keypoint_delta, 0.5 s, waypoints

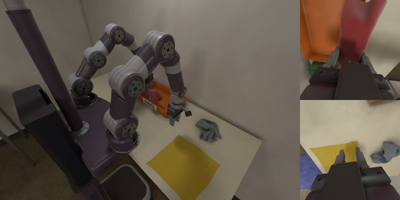R 127 619 573, 0 100 0, 72 0 69, 36. L -38 608 906, 0 100 0, -72 0 -69, 62. Base. Camera 760, -2 62 78, 100 3 0

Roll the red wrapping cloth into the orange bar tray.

R500500500 L500499500505500505494500495 B505495500
